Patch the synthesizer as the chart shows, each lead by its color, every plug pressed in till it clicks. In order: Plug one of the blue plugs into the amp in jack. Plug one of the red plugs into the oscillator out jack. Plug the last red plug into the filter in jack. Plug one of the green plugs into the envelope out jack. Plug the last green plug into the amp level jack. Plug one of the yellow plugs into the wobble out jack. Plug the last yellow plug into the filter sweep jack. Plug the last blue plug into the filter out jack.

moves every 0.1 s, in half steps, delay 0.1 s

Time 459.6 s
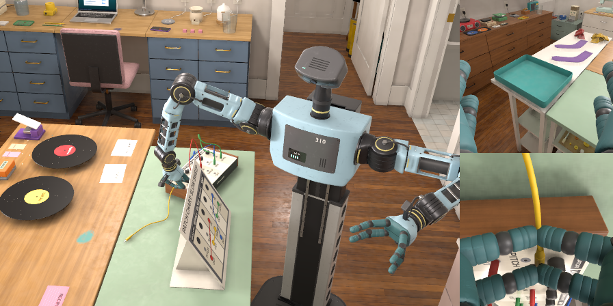C532 R457823694518594529414501551000t519495608i519506608m481505607r481495606e468698672 L598719494417514445445499583112t519566631i519434631m481434631r481566631e697719579

R500504500
R501506498
R499510497
R499512497
hold
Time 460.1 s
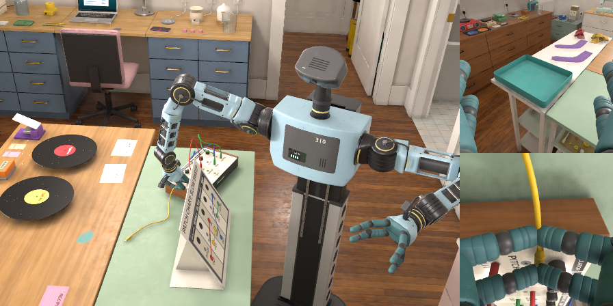C532 R456825694518594529414501551000t519495608i519506608m481505607r481495606e467699672 L598719494417514445445499583112t519566631i519434631m481434631r481566631e697719579

hold
hold
hold
hold
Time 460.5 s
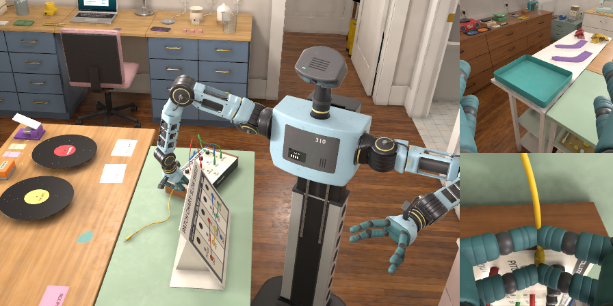C532 R456825694518594529414501551000t519495608i519506608m481505607r481495606e467700672 L598719494417514445445499583112t519566631i519434631m481434631r481566631e697719579

Rt500504496i500491493m500493494r500506495
Rt500496499i500501498m500502499r500497500
Rt500490501i500509501m500509502r500490503
Rt500490501i500510501m500509502r500490503
Rt500492501i500509501
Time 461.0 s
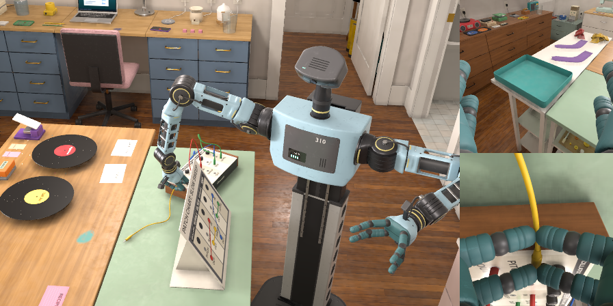C532 R456825694518594529414501551006t519489608i519510608m481510608r481490608e467700672 L598719494417514445445499583112t519566631i519434631m481434631r481566631e697719579

Rt500497500i500504500
Ri500501500m500502500
Rt500501500r500499500
hold
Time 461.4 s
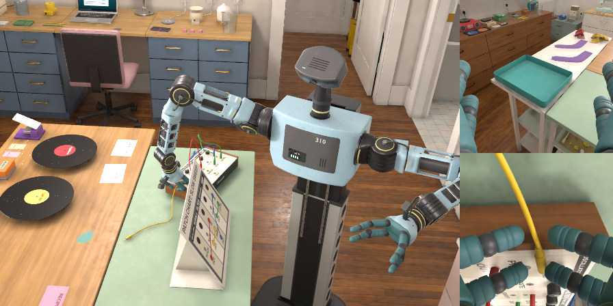C532 R456825694518594529414501551016t519484609i519516609m481515609r481485609e467700672 L598719494417514445445499583112t519566631i519434631m481434631r481566631e697719579

hold
hold
R501500503501498498500
R499502502505494496500
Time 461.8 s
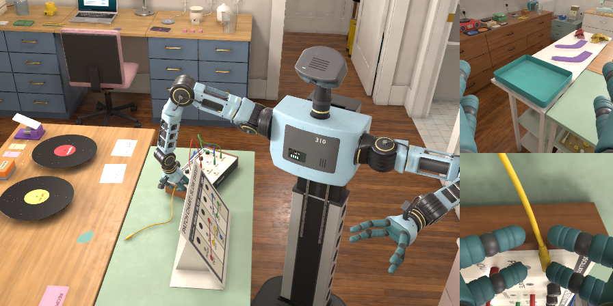C532 R456825694518594529414501551015t519484609i519516609m481516609r481484609e467700672 L598719494417514445445499583112t519566631i519434631m481434631r481566631e697719579

R497502501508490493500
R497502498511488492500
R496502500514486492500e494514483
R496502500514484492500
